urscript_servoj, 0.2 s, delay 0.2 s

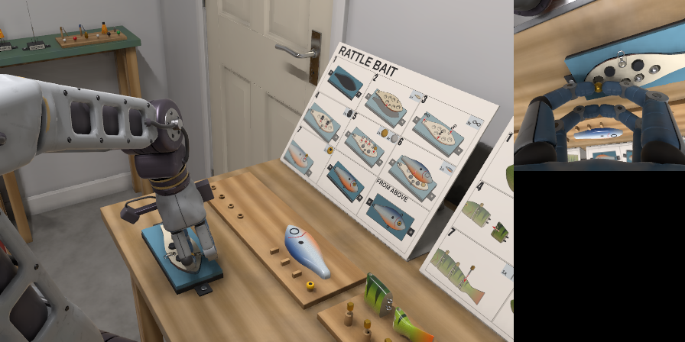R joints -40 -25 140 -14 57 -28, 542 123 36, 23 -6 -97, 26 97 0, 9, tips 18 -13 131, 18 12 131, -18 6 130, -18 -7 130. Torso joints 175. Camera 292 -506 589, 43 75 -50, 87 -49 0
servoj([-0.6992, -0.4282, 2.4510, -0.2398, 0.9895, -0.4906])
rq_move(237)
set_thumb([0.018, -0.013, 0.131])
set_index([0.018, 0.012, 0.131])
set_middle([-0.018, 0.006, 0.130])
set_ring([-0.018, -0.007, 0.130])
set_torso([0.175])

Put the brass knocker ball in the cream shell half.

servoj([-0.7056, -0.4212, 2.4694, -0.2448, 0.9666, -0.4767])
rq_move(255)
set_thumb([0.018, -0.011, 0.130])
set_index([0.018, 0.008, 0.129])
set_middle([-0.018, 0.004, 0.129])
set_ring([-0.018, -0.005, 0.129])
